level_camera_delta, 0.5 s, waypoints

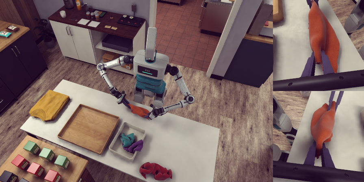R -82 1690 1182, 62 74 -25, -37 0 -93, 17. L 92 1692 1062, -49 82 30, 53 1 85, 20. Base. Camera 1721, 0 77 64, 100 1 0

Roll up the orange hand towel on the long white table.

R498461485501500501493 L517463494501499501491 B500500500
